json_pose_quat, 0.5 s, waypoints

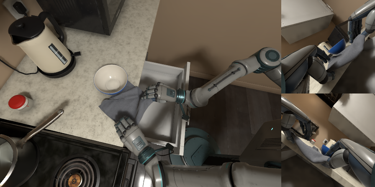R 588 266 939, 58 51 -64, 48 42 77, 0, tips 18 47 121, 21 61 122, 4 51 124, -13 50 120, -28 52 107. L 553 399 935, 70 -3 -71, -71 4 -70, 39, tips 15 -20 122, 21 -75 123, 4 -75 123, -12 -76 120, -27 -77 107. Camera 461 439 1480, 27 -29 -92, -66 -75 5
{"right": {"position": [0.588, 0.266, 0.939], "rotation": [0.174, 0.375, 0.823, 0.389], "gripper": 0.000, "thumb": [0.018, 0.047, 0.121], "index": [0.021, 0.061, 0.122], "middle": [0.004, 0.051, 0.124], "ring": [-0.013, 0.050, 0.120], "little": [-0.028, 0.052, 0.107]}, "left": {"position": [0.553, 0.399, 0.935], "rotation": [0.263, -0.637, 0.670, -0.275], "gripper": 0.039, "thumb": [0.015, -0.020, 0.122], "index": [0.021, -0.075, 0.123], "middle": [0.004, -0.075, 0.123], "ring": [-0.012, -0.076, 0.120], "little": [-0.027, -0.077, 0.107]}}

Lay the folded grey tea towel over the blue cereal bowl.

{"right": {"rotation": [0.174, 0.374, 0.823, 0.390], "thumb": [0.017, 0.063, 0.113], "index": [0.021, 0.055, 0.121], "middle": [0.005, 0.042, 0.121], "little": [-0.027, 0.053, 0.107]}, "left": {"position": [0.550, 0.399, 0.934], "rotation": [0.259, -0.639, 0.671, -0.274], "gripper": 0.031, "index": [0.021, -0.067, 0.123], "middle": [0.004, -0.063, 0.123], "ring": [-0.012, -0.064, 0.120], "little": [-0.027, -0.065, 0.107]}}
